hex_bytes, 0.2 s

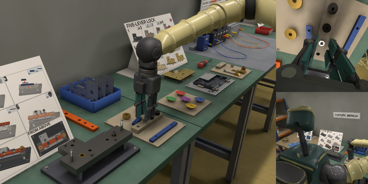R 55 529 969, 1 100 -1, 80 -1 -61, 26. Camera 594, 2 42 91, 100 -5 0

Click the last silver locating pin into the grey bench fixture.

8027FF8968167F2801C59
